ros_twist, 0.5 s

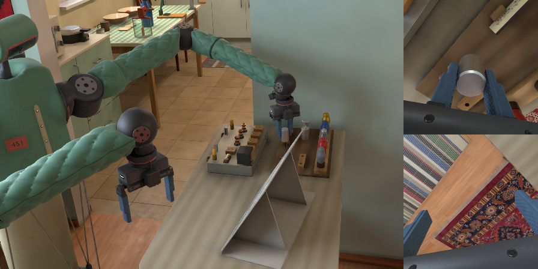R 797 68 329, 0 0 -100, 0 100 0, 110. L 455 902 106, 0 1 -100, 43 90 0, 33. Base. Camera 1647 -379 972, -73 53 -44, 62 78 -8

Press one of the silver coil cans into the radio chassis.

right_twist: {linear: {x: -0.001, y: -0.001, z: 0.001}, angular: {x: 0.00, y: 0.00, z: 0.00}}
right_gripper: {position: 0.110}
left_twist: {linear: {x: -0.167, y: -0.135, z: 0.048}, angular: {x: -0.01, y: 0.00, z: 0.60}}
left_gripper: {position: 0.023}
cmd_vel: {linear: {x: 0.000, y: 0.000}, angular: {z: 0.002}}
